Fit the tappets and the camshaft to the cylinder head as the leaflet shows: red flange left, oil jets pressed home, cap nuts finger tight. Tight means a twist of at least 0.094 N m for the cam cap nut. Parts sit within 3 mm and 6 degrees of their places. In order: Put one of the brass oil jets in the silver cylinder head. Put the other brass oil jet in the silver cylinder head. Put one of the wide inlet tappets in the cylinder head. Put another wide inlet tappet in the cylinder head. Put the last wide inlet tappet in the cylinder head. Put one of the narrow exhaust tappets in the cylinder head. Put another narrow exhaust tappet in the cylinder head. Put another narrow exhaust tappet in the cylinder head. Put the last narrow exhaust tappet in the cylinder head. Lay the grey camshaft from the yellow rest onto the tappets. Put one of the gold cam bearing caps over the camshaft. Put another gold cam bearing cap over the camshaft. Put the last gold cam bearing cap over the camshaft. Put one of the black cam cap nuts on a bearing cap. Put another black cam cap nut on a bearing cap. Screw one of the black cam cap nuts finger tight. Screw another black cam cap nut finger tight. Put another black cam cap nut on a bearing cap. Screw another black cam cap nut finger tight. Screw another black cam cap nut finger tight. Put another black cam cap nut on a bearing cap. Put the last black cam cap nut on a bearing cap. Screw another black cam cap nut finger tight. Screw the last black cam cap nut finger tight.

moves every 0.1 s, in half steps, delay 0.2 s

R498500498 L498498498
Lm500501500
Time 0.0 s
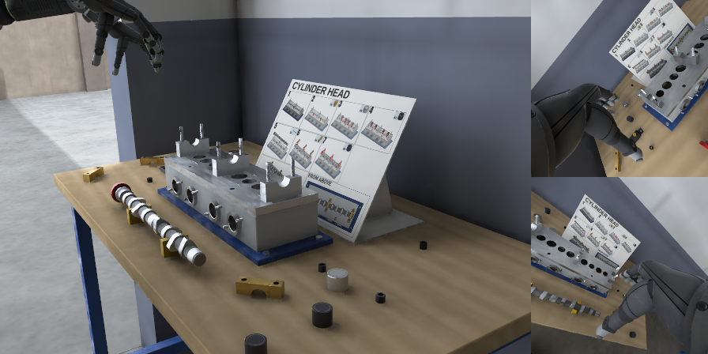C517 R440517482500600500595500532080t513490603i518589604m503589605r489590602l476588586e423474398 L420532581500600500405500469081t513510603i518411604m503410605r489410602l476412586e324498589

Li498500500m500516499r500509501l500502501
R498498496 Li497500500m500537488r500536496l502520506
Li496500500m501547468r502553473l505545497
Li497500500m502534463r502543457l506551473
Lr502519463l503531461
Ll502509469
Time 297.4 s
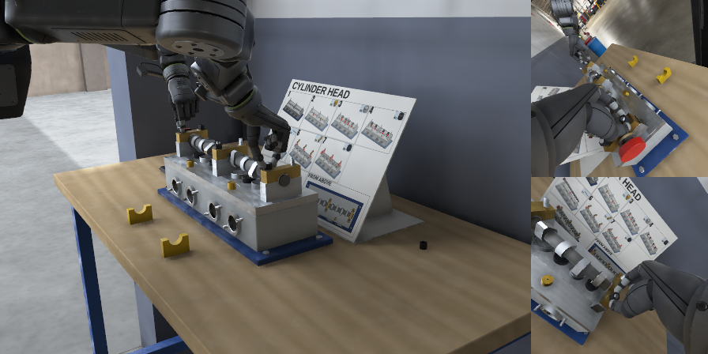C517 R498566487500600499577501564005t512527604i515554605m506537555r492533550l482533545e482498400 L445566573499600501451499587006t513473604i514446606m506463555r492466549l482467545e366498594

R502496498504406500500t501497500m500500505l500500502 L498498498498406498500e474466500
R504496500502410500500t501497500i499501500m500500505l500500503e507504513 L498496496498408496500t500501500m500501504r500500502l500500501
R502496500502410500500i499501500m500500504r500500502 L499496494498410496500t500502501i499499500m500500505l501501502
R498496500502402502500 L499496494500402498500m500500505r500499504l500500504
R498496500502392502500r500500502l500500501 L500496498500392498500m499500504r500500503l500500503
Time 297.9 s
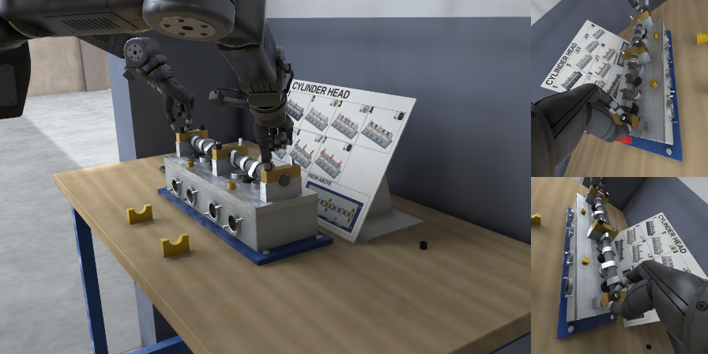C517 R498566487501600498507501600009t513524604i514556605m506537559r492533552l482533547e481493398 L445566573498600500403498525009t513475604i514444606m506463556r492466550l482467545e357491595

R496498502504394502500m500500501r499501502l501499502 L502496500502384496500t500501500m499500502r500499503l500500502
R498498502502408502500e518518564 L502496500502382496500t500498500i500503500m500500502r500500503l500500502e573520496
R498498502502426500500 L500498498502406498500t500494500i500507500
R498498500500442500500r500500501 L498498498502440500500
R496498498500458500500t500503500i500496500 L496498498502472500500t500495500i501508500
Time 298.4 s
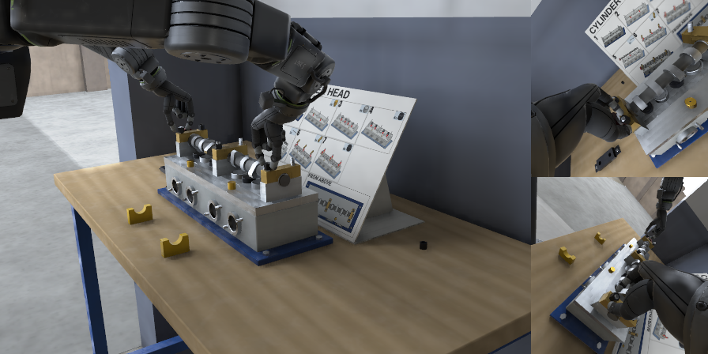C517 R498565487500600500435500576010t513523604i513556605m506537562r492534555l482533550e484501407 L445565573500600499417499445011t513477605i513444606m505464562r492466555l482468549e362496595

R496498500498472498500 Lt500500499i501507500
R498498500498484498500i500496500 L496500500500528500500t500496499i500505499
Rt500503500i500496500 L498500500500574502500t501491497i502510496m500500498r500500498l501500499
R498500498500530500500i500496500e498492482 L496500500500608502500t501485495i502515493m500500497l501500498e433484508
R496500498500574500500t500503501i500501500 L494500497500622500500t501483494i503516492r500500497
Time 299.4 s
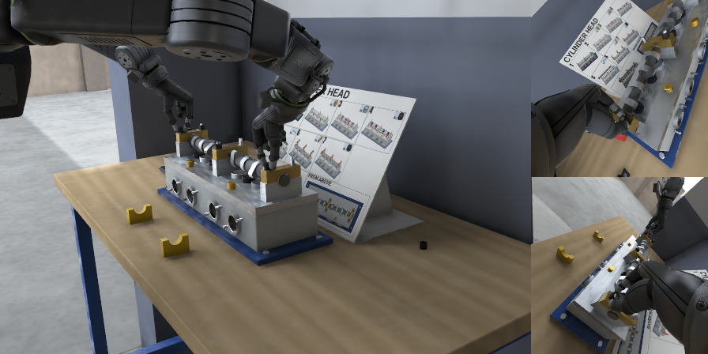C517 R498566487501600499449501586004t512528605i513553606m506537562r492534556l482532550e483500404 L445566572498600500400498505001t512469604i513449606m506463558r492466553l483467547e356492595

R496498498502592498500t501512496i503484494m500500497l501500498 L500496500498592498500m500500497r499500498l500500498
R494498497502594500500t501511496r500500498 L498496498496594498500
R496498500502594500500m500500497r500500498l500500498 L498498498498596498500r500500498
R496498500502602498500t503511496r500500498l500500498 L498498498498592498500m500499498r500499498l500499499
R498498500502612498500t504511496m500500497r500500498 L498498498498586500500e567516488
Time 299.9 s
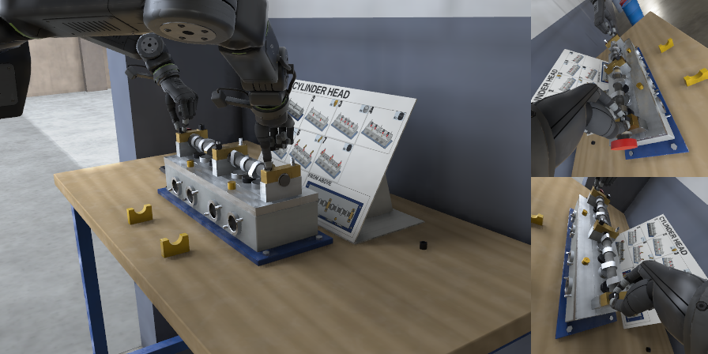C517 R498566487500600498519501598001t512530603i515551606m506537558r492534552l483533547e480493397 L445566573499600501428499569001t514470604i513449606m506463555r492466550l483467545e361495595

R498496500504622496500 L498498498498574500500
R498496500504626496500t505511496m500500498r500501498l500501498e526522573 L498496498500562500500
R498496500502600496500 L498496498500542500500
R498496500500556496500
Rt504514496m500501499r500501499l500501499e508494525
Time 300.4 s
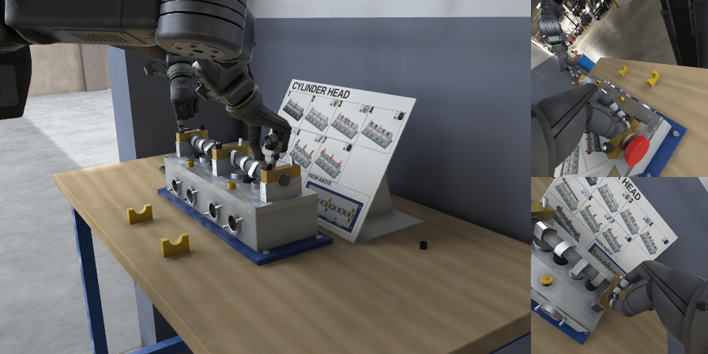C517 R498566487499600500588501548001t512529604i515549605m506537554r492534549l482533545e483499403 L445566573500600500483500599002t513470604i513450606m506462553r492465548l482466544e374500593

Le506498499
Rt504510497i499492497
Rt504506498i499495498r499501499
Rm500500501r499501500 Lt500488496r500499499
R496498500500496500500t501503499i501498499r500501500 L498498500500498500500t500494498i501508497
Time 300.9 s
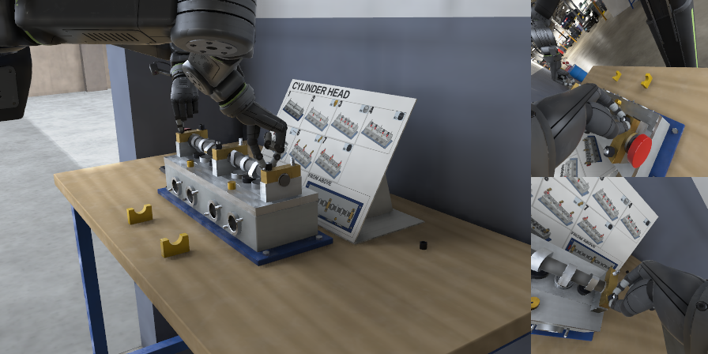C517 R498565487501600500597499525002t512528604i514549605m506538553r492535548l482535543e485498409 L445565573500600500492500600002t513471604i513450606m506462553r492465548l482466544e376500592

R498498500500490500500t499500500i501500500m500500499r501499500 L498498500500492500500t501500500i500499500r500501500
R498500500500464500500t499499500i501500500m500500499 L498498500500464500500t500501500r500501500
R498500498500428500500t499499500i500501500 L496498500502426500500t500502500i500499500
R496500498500398502500t499498500i500502500 L496498500502398500500t500502500i500498500e424484515
R496498496500386502500t499497500i500503500 L496498498500384498500t500503500i500498500
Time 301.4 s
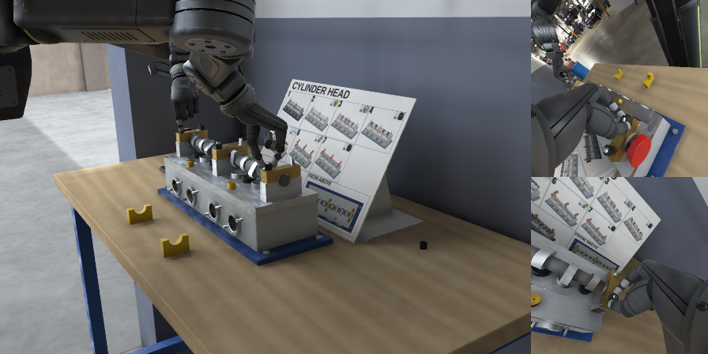C517 R498565488501600500594500534005t513526604i514550605m506538553r492535548l482535543e484498407 L445565573500600500484500599004t513472604i513448606m506462553r492466548l482466544e374499593

R498498496502388500500t500497500i501503500 L496500500498388498500t500504500i500496499m500500503r500500503l500500501
R500498498502396500500e490486481 L498500500498396498500m500500504r500501503l500501504e458458502
R502496500502404500500e500478504 L498498498498404498500m500501507r500500506e484468499
R504496500502410500500i499500500m500500501r500500501l500500501e503500506 L498496496500410498500i499500500m500501506r500500504
R504496500504412500500m500499504l500500502e505530510 L497498494500412498500i500501500m500500502l500500501e494484499
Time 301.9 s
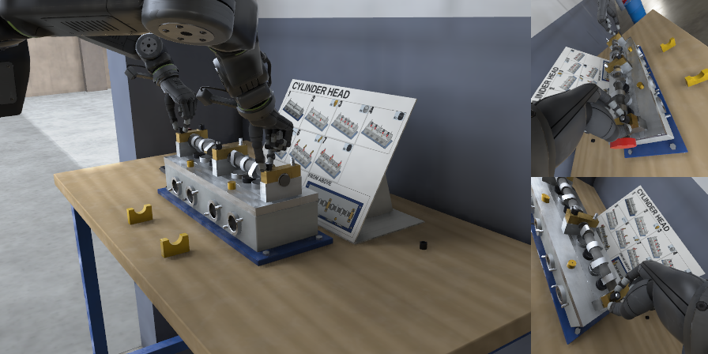C517 R497566487500600498539502592011t512523604i515555605m506538553r492535547l482535543e480494397 L445566573499600501416498555011t513476604i513444605m506462555r492466550l482467545e359494595

R498496500504408502500i499500500m500499506r499499505l500499502 L498496496500408498500i500501500m499500502r500500502l500500501
R496498500502398502500i499501500m500499506r499499504l500498504 L500498498500398496500l500500501
R496498502502394500500m499500505 L500498500500388496500l500500501
R498498502502402500500m499500502r500500502l501499503 L502498502502382496500m500500501l500500501
R498498502502418500500m500500502 L500496500502392498500t500496500i500504500m500500501l500500502
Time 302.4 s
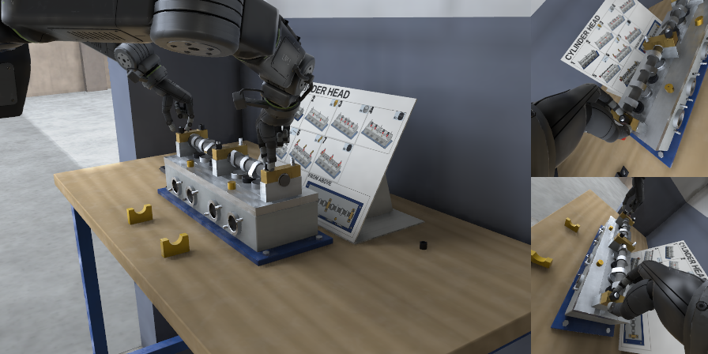C517 R498566487501600499468501595010t513523604i513556605m506537558r492534551l482534546e482498401 L445566572498600500401498486011t513477604i513443605m505463561r492466555l482467548e357492595

R498498500500436500500r500500502e515506558 L498498498502426498500
R498498498498452500500t500504500i500495500r500500502l500500502 L496498498502460500500t499496500i500505500e537504495
R496496498498466500500t500505500m500500501 Lt499496500i500505500
R496498498500478500500i500494500 L496500500500512502500t500501500i501505500
Rt500504500i500497500 L498500500500556502500t501500500i500502500
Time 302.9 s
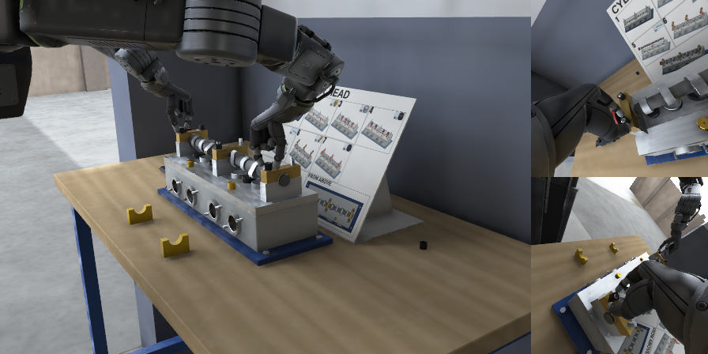C517 R498566487500600501419500559010t513523604i513555606m506536562r492533554l482533549e485502413 L445565573501600500433500426006t513474604i513447605m505464562r492466555l482467550e368497594

R498500498500514500500t500504500i500499499 L498500500500594500500t501495498i501506498l501500499
R498500498498556498500t500501500i501495499 L496500498500616500500t501488497i502511496m500500497r500500498l501500498
R498498498498590498500t501506498i502490497m500500499r500500499l500500499e484486434 L496498498500618500500t501485495i503514494e458466500
R498498498500600500500t501512495i502485495m500500497r500500497l501500498 L498496498498608498500t500487496i502515494r500500497l501500498
R498498498504594500500t501514495i502484494 L498496500498596498500t501489496m500500497l501500498
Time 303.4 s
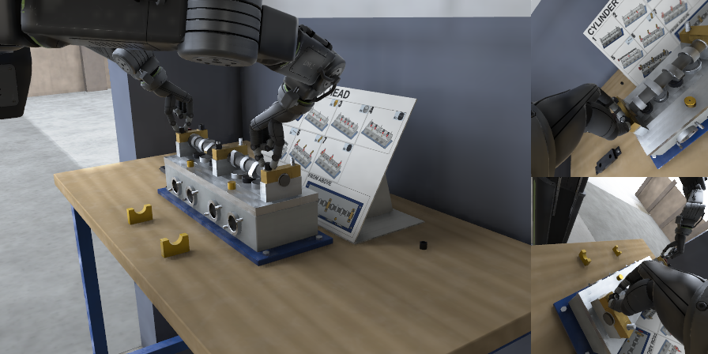C517 R498566487500600500421500561003t513528605i513552606m506536562r492534555l482533550e485502412 L445566573499600500407499463002t514471604i513450605m505463562r492466555l482467550e359495595

R500498496504590500500t502513495m500500497l501500498 L500496500500588498500i502515494r500500498e504498500
R500498496502590500500m500500497r500500498l501500498 L500496502500588498500m500500497r500500498l500500498e510532501
R498498498502592500500r500500498 L500498500498590498500i503515494r500500498l500500498
R498498498502594500500t501511496i503484494m500500497r500500498l500500498 L500496498496594498500m500500498r500500498l500500498
R496498498502596500500 L500496498496598498500
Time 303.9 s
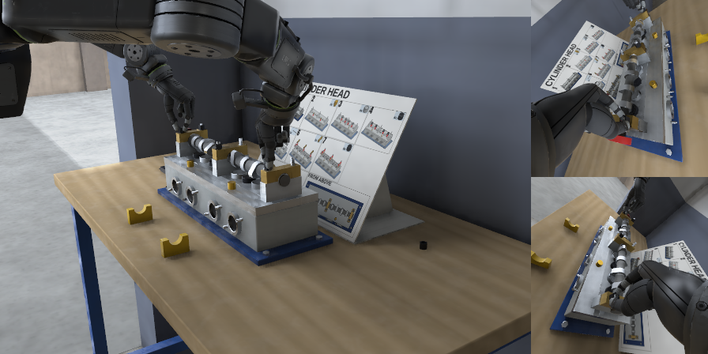C517 R498566487500600499483501599001t513530604i513550606m506537558r492533552l483533547e481497399 L445566573498600501408498539001t514470604i513449605m505463557r492466551l483467547e358492595

R496498498502600500500m500500497r500500498l500500498 L498496496498598498500t500490497m500500498r499499498l500499498
R498498498502610498500 L498496496498592498500
R500498498502620496500 L498496496498580500500e571504486
R500496500502624496500m500501498r500501499l500501499 L498498498498566500500i502516494m500499499r500499499l500499499
R498496500502610496500t501508498i501490497m500501499e527510579 L498498498500548500500t501493498i501510497
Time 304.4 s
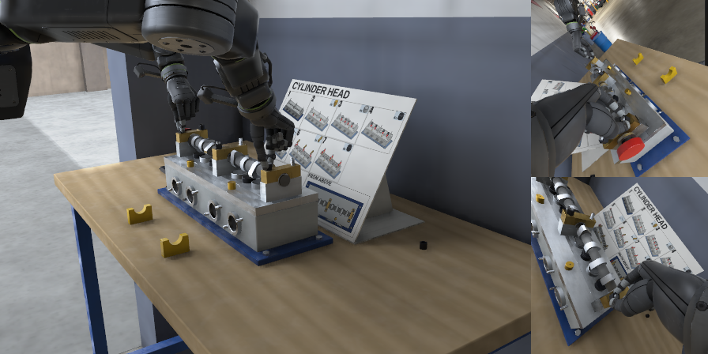C517 R498566487499600499557502582001t512530604i514550606m506537554r492533549l482533545e480497397 L445566573500600501459500591001t513470604i514449605m505463554r492466548l482466544e367500594

R498498498500566496500t500503499i500498499m500500501r500500501l500500501 L498498498502522500500t500498499i500502499m500500501r500500501l500500501e525502494
R498498498498512498500t500501499i500502500m500499501r500499501l500499501 L498496498502490502500t500501500i500499500m500501501r500501501l500501501
R498498498498452500500t500500499i500502500 L496498498500444502500t500501500i500498500
R498500498500410500500t500499500i500503500 L496500498500408500500t500502500i500498500e432484516
R498498496500388500500t500499500i500503500 L496498498500388498500t500502500i500498500
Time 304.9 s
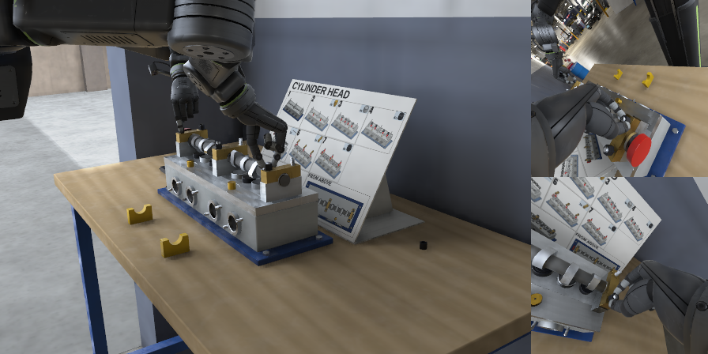C517 R498566488500600500595500531003t512528604i514551605m506537554r492533549l482533545e484499407 L445566573500600500487500599003t513471604i514448605m505463554r492466548l482466544e375500592

R498498498502384500500t500497500i500504500e482474456 L498496500500384498500t500503500i500497500e449484510
R498496498502392500500t500498500e492480481 L498496500500392498500e449464504
R500496500502402500500t500499500 L498498500498400498500t500502500i500499500m500500501
R504498500502408500500t500499500m500500503r500500501l500500501 L498498496498406496500t500502500i499500500m500500504r500500503l500500501
R504496500504410498500t500498501i499500500m500500505r500500503l500500502 L499498494498410498500t500502500i499500500m500500505l501501504
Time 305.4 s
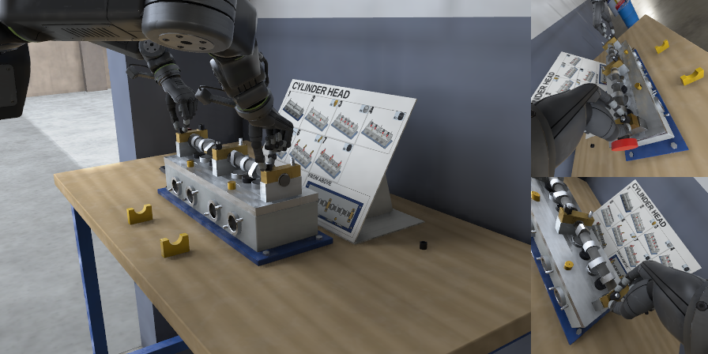C517 R497566487500600498545502589008t512525604i514556606m506537554r492533550l482532545e480495397 L445566573498600501420498560008t513475604i514445605m505463554r492466549l482466544e360495595

R502496500504408500500m500500505l501500502 L499496494500410498500m500500503r500501503
R498496500502398500500m500500505 L498496496500400498500m500500502r500500502
R496498502502390502500t500499500m500500502r500500502l500500501 L500496500502388496500m500500502r500500502l500500502
R496498502502398502500m499500502l500500502 L502496500502382496500r500500502
R496498502502414502500 L502498500502386496500t500498500i500503500m500500503r500500503l500500502e569522494
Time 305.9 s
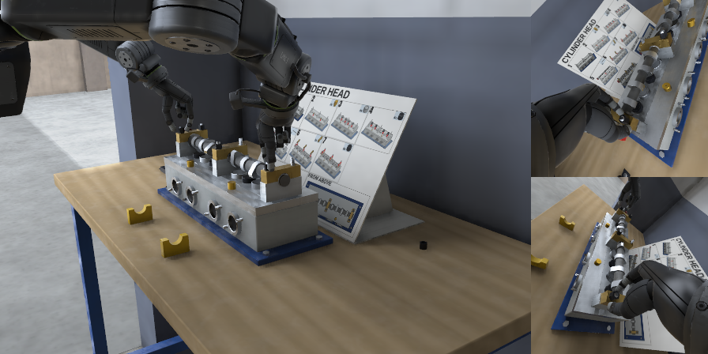C517 R498566487501600499473501596010t512523605i513556606m506536560r492533552l482532547e482497400 L445566572498600500400498491010t513477604i513444605m505464559r492467552l482468548e357492595

R498498500500432500500m500500502r500500501e513508553 L500498498502416496500t500496500i500505500
R498498498500446500500t500503500i500497500r500501502l500500502 L498498498502450498500t500496500i500505500
R498498498500462500500t500505500i500494500 Lt500496500i500505500
R496498500500476498500i500494500 L496498498500500502500t500501500i500505500
R496498500498488498500t500505500i500494500 L496500500500542502500
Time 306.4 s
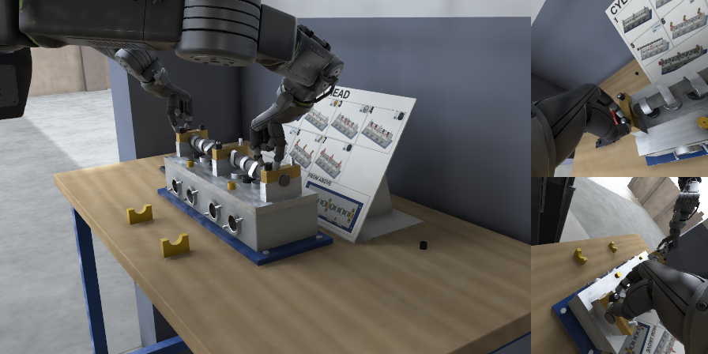C517 R498566487500600501420500560010t512523604i513556606m505536562r492533555l482532549e485502412 L445566573501600500432500426006t513474604i513448605m505464562r492467556l482468550e367497594

R498498500498502500500t500504500i500499500e503500510 L498500500500584502500t500495499i501506498m500500499r500500499e443486507
R498498498500542500500t500505500e495494471 L496500498500612500500t501488497i502511496m500500498r500500498l500500498
R498500498500582500500t500504498i501492497m500500499r500500499l500501499 L494498497500622500500t502485495i503515493m500500497r500500497l501500498
R498500496500600500500t501510496i502486495m500500498r500500498l500500498 L494498497500614498500m500500497l501500498
R498498496502598500500t502514494i503482493m500500497r500500497l501500498e482482436 L496498498498602498500t501489496m500500497r500500498l501500498
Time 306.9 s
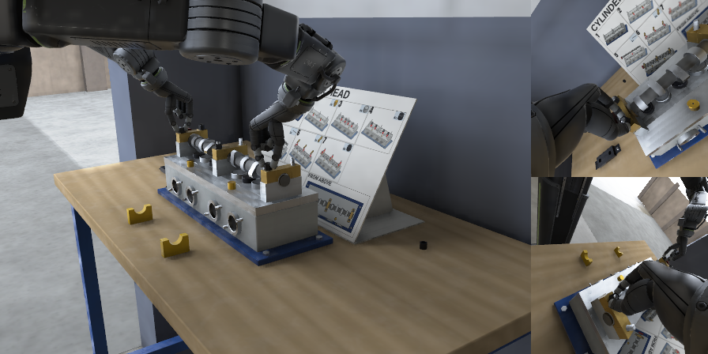C517 R498566488500600500418500558003t512528605i513552606m506536563r492534556l482532550e485502413 L445566573499600500409499458003t513472604i513451606m505464562r492467555l482468550e361495595

R498498496502594498500i503483494m500500497l501500498 L500496500498592498500i502516494m500500497r500500498e508492499
R498498496502594498500m500500497r500500498l501500498 L500496500498590498500t501492497r500500498l500500498e508526501
R498498498502594500500t502512496m500500497r500500498l500500498 L500496500498592498500t501491497m500500497r500500498l500500498
R496498498502596500500r500500498l500500498 L498496498498596498500
R496498498502596500500m500500497r499500498l500500498 L498496498498600498500m500500498r500500498l500499498
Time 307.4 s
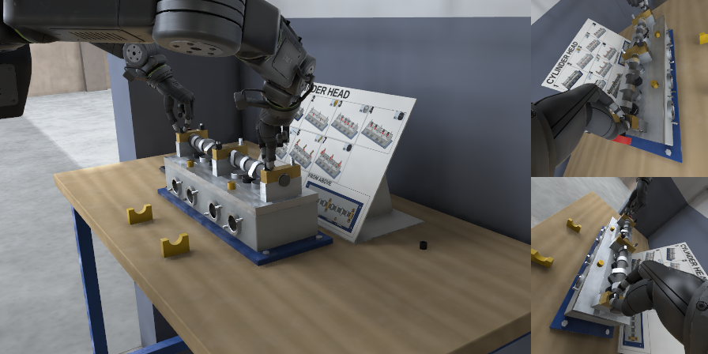C517 R498566487501600499481501598001t512530604i513551606m506536559r492534553l483533548e481497399 L445566573498600501407498536001t513470603i513449605m505463557r492467551l483467547e358492595

R496500498502600500500 L498496496498600498500
R498498498502610498500m500500497r500500498l500501498 L498496496498592500500t500491497m500499498r500499498
R498498500502620496500 L498496496498582500500i503518493l500499499e571510486
R498498500502624496500 L498498498498568500500
R498498500502616496500m500501499r500501499l500501499 L498498498500552500500
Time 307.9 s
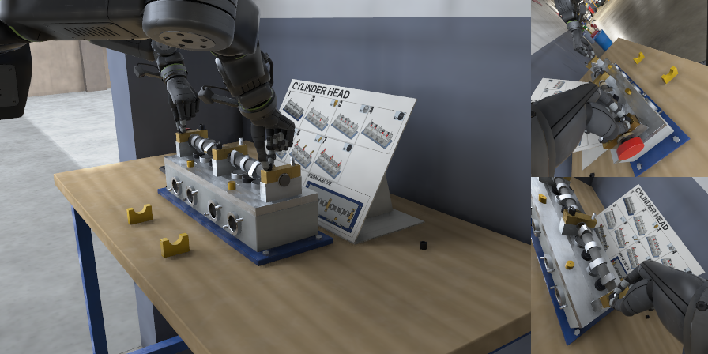C517 R498566487499600499555502583001t512530604i513551606m506537555r492534550l482533545e480496397 L445566573500600501457499590002t513470604i513450605m505463554r492467549l482466544e367500594

R498498500502578496500e519512558 L496498500500530500500t500489496i503516494r499499499l500499499
Le514498497
Re505496514 L496496500500504500500
R496498498498502500500t503515495i502485494r499501499l500501499
hold
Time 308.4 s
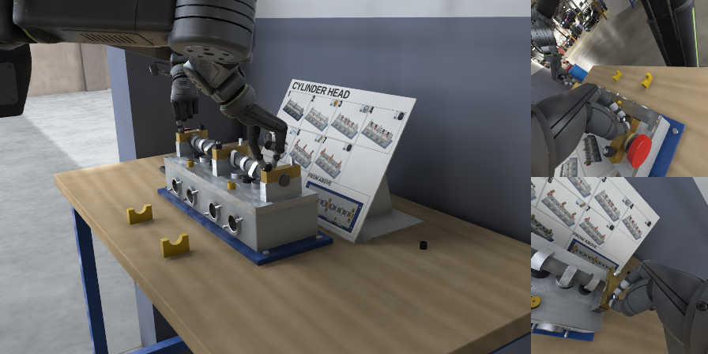C517 R498566487500600501597499526002t512528604i514549606m506538553r492535548l482534543e484500408 L445566572500600500492500600002t513471604i513451605m505462553r491465547l482465543e376501592

hold
hold
Rt502514495i502486495r500501500 L498498500500498500500t502489497i502515494r500499500
R498500500500494500500t501507498i501493498 L498498500500492500500t501495499i501507498
R498500500500482500500t500499500i500500499r500499500 L500500500502482500500t500501500i501500500r500501500
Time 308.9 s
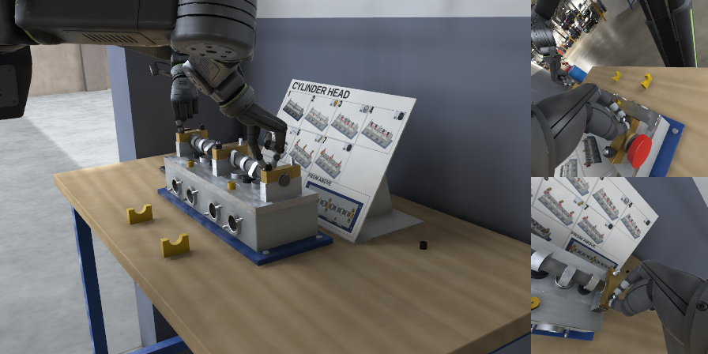C517 R498566487500600500597500525002t513529604i513549606m506538553r491535547l482535542e485499409 L445566572500600500493500600002t512471604i514451605m505462553r491465547l482465543e376499592

R498502500500448500500i500501500r500499500 L500500500502448500500i500499500r500501500
R498502498500414500500t500498500i500501500 L500500502502414500500t500502500i500498500
R496500498500392500500t500498500i500502500e479480438 L498498502500390498500t500502500
R496498498500384500500t500497500i500503500 L496498500500384498500t500504500i500498500
R496498498502390500500t500496500i500505499m500499504r500499502l500499501 L496498500498390498500t500502500i500498499
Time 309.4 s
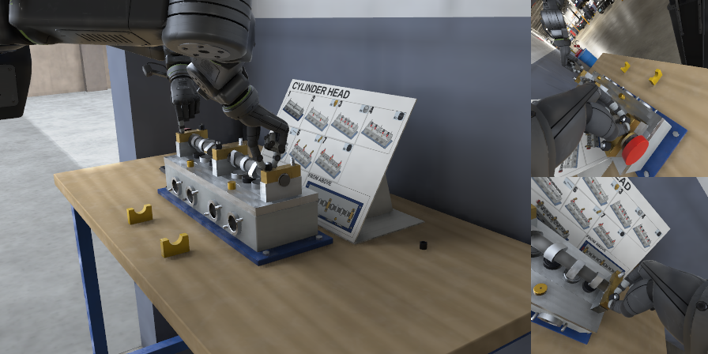C517 R498566488500600499586500551005t513527604i513551606m506538553r491535547l482535542e483499403 L446566573499600501466499594005t512473604i513448606m505462553r491465547l482465543e370499594

R498498498502400500500t500497500i500504499m500499503r500499505l500498504e493482489 L496498500498398498500e462460503
R504496498502408500500m500498504r500499504l500499503 L496498498498406496500
R504496500502410500500i500501500m499500505l501499505e505514510 L497496494498410496500t500501500i499498500m500501503r500500502l500501501e488474499
R502496502504408500500i500499500m499500505r500500502 L497496494498410498500m500501504r500501503
R498496500504400502500m500500502l501499503 L498496496500402498500t501501500m500501506l500502504
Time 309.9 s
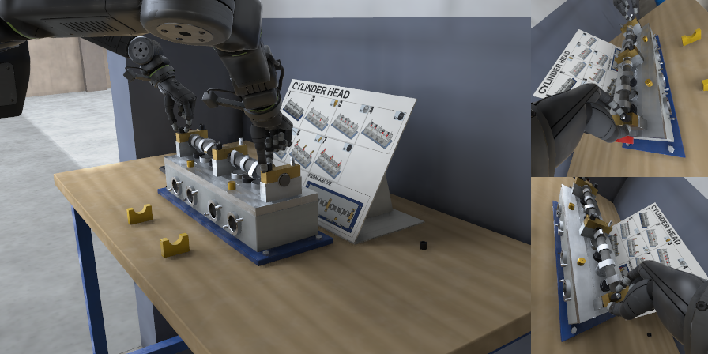C517 R497566487501600498520502598011t513522604i513557605m506536557r491534551l481534545e480494397 L445566574498600501407498537009t512475604i513445605m505462553r491465547l482465543e358492595

R498496500502392502500m500500502r500500502 L500496500500390498500t501501500r500500505
R496496502502396502500r500500502l500500501 L502496500502382496500i500501500m500500504r500500504
R498498502502410500500l500500501 L500498500502382496500t500500501m500499504r500500505l501500504
R498498500500428500500m500501501r500500502 L498498498502410498500t500497501i500505500e563514494
R498498500500444500500t500501500r500500501 L498498498502444498500t500496500
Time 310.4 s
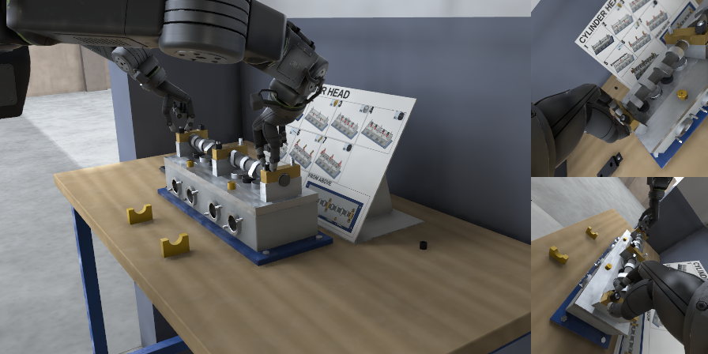C517 R498566487501600500445501584011t513522604i513557605m505536562r492534554l482533549e483501405 L445566573499600499409499459011t513477604i513443605m506464560r492466553l482467547e359495595

R496498498498460500500t500505500i500497500 L496498498502474500500t500495500i500505500
R496498500500472500500 Lt500495500i501505500
R496498500500484500500t500505500i500496500 Lt500499500i501505500
Rt500504500i500496500 L498500498t500496499i501504499
Rt500504500 L498500498500518502500t501485495i502515494m500500498r500500498l500500499
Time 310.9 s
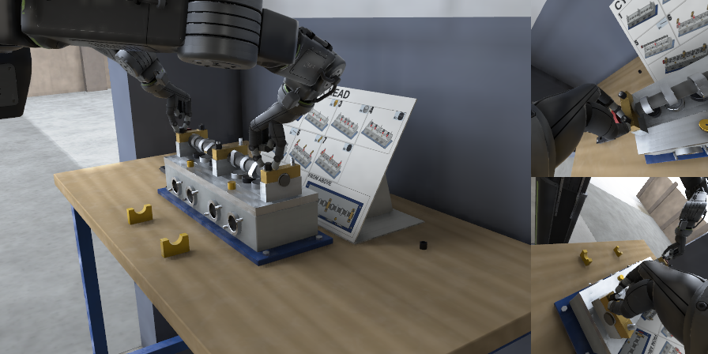C517 R498566487500600501415500553007t513526604i513555605m505537562r492534555l482533550e485503414 L445566573501600500435501424004t513473605i513449606m506463563r492466556l482467550e368497594

R498500498498502498500t500499500i500496500 L498500498500538500500t503475489i504524488m500500497l500500498
R498498498500518498500t500503499i500498499e499494490 L498498500500552500500t504472486i505527485r500500497
R498498500500538500500t501514495i502487495m500500498r500500499l500500499 L498498500500558500500t504473488i505526487m500500497l501500498
R498498498500554500500t502525489i504478490m500500497r500500497l500500498 L498498500500560500500t503479491i503521490r500500498l501500498
R498500498500560500500t503529486i505475487l501500498 L498498498500560500500t503477489i504524488m500500497r500500498
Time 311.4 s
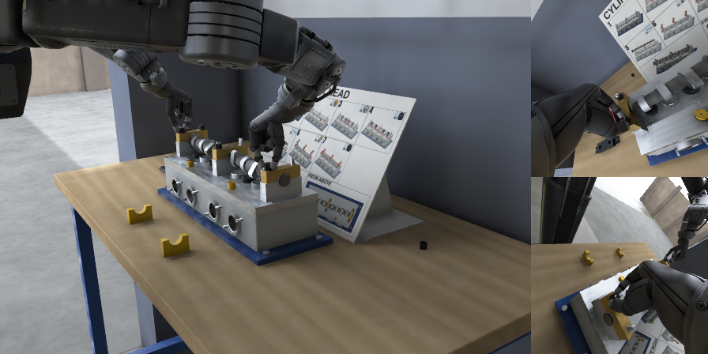C517 R498566487501600500415500553004t513528605i513551605m505537562r492534555l482533550e486503414 L445566573500600500422500438001t512470604i514451605m506463560r492466554l482467548e364497595

R498498498502562500500t504528487m500500497r500500498l501500498e490488457 L498498500500560498500r500500498l500500498e476484502
R498498498502562500500t505527487i504475487r500500498l501501498 L498498498498560500500t502485495i502516494m500500497r500500498
R498498500502562500500t507527487i504476488m500500497r500500498 L498498498498560500500t500487496i502514495r500500498l500500498
R498498500502562500500r500500498l500500498 L500498498500558500500t500484494i503518492m500500498r500500498
R500498498500562500500 L500498498500550498500t500482492i504522490m500500498r500499498l500499499e498494500
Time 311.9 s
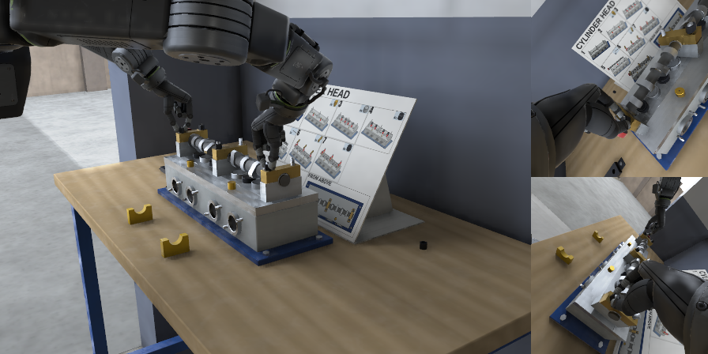C517 R498566487500600500448500585000t510531604i514549604m505537558r492534552l483533547e483501404 L445566573500600500402500480001t515470604i513450605m506463556r492467551l482467545e357494595

R500500498500560500500m500500498r500500498l500500498 L500498498500540498500t499482492m500500498l500499499
R500498498500560500500 L500498498500534500500t498484494i503518493r500499499
R498498498502562500500 L500498498500532500500r500499499l500499499
R498500498502562500500m500500498r500501498l500501499 L500498496500532500500t496489496i503514495m500499499
R498500498502560500500e498490498 L500498496500532500500
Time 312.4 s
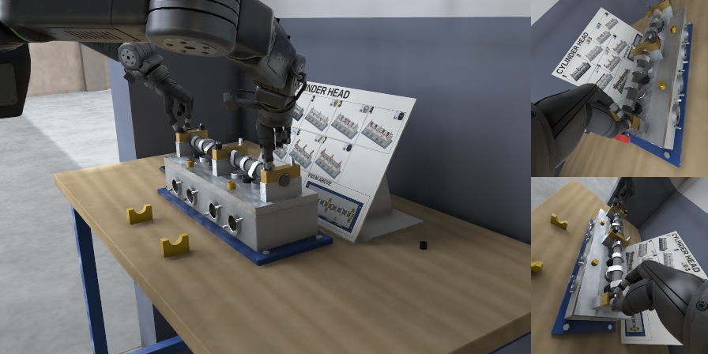C517 R498566487500600499494501600000t512530604i514549605m505537555r492533549l482533545e481497398 L445566573500600500402500518001t516470604i513450605m506463553r492466548l482466543e356492595

R500498498502552500500 L498498496500532500500t495487495i503516494r500499499
R500498498502544500500 L498498496500532500500t496484494i503519492
R500498498500536500500t507527487m500501499r500501499l500501499 L498498498500530500500t496481492i503522490
R500498498500532500500 L498498498500530500500t496478490i505524488
R500498498500530500500 L498498496500522500500t496476489i505527486
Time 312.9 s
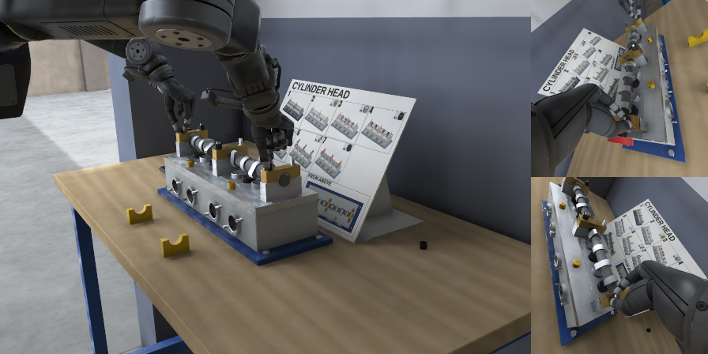C517 R498566487500600500536500593000t512530604i514550605m505537553r492534548l482534544e480495396 L445566573500600500409500541002t516470604i513450606m506462552r492464547l482465543e357493595

R498498498500530498500 Lt497473487i506529484
R498498498500532498500 Lt496473487
R498498498500532500500 L498498498500502500500
R498500498500530500500
R498498498500530500500
